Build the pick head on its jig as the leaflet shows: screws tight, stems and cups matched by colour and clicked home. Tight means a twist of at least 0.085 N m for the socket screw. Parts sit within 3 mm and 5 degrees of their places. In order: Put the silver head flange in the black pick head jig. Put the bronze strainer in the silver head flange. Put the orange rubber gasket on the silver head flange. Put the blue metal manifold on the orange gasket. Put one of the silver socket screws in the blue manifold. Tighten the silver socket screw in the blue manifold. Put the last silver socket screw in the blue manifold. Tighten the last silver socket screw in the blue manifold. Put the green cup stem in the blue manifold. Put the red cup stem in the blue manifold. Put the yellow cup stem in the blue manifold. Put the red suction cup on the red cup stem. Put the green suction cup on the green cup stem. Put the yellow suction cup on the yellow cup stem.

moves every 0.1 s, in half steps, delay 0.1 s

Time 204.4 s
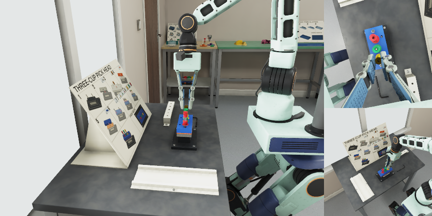C522 R522581458497597475401500513014e603474473

hold
hold
R500502500
R500496500
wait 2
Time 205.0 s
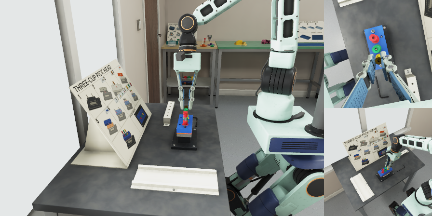C522 R522581458497597475401500513014e603474473

R500496500500498500514
R500496500500498500510
hold
hold
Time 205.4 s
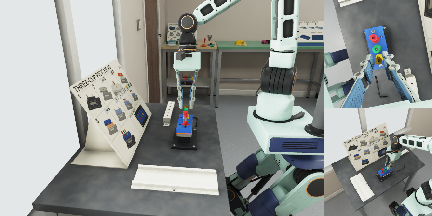C522 R522581458497597476401500512028e603474473

hold
hold
R499472502
R500444504500500500517
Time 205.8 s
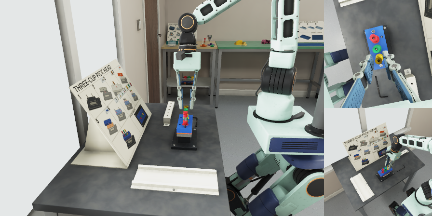C522 R522580458497597476401500512025e603474473

R504432517e530502553
R510438530500500500540
R513452542
R515466549499500497540
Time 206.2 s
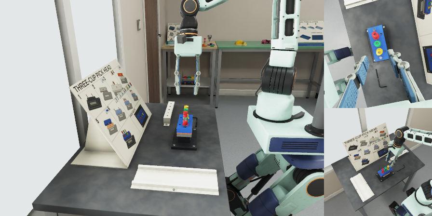C522 R523567462496597475401499512056e610475483

R514476551499500497528
R514478551500500500538
R516476552e523508529
R516476552501500498540e520508525
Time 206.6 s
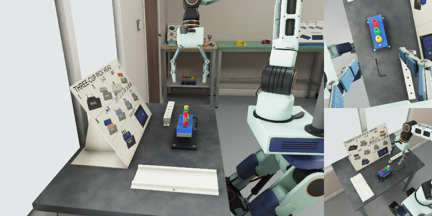C522 R527561473496597475401499512105e615476489

R514476551e516506519
R514480546
R508488527
R503496508
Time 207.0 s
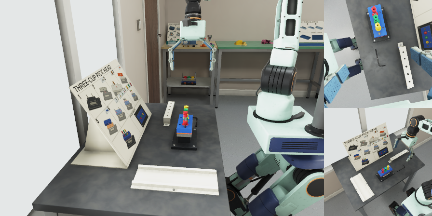C522 R530556484497597475401500513138e619478494

R500500500
hold
hold
hold
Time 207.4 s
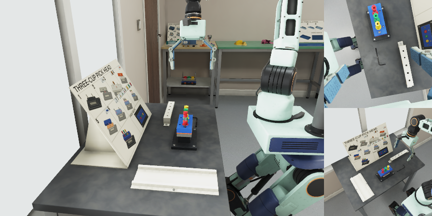C522 R530556484497597475401500513138e619478494

hold
hold
hold
hold
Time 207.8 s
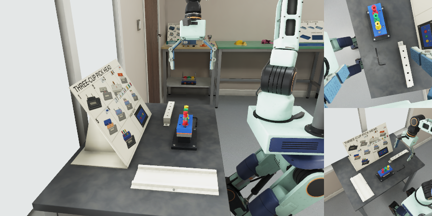C522 R530556484497597475401500513138e619478494

hold
hold
hold
hold
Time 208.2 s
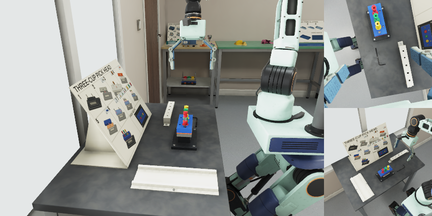C522 R530556484497597475401500513138e619478494

done
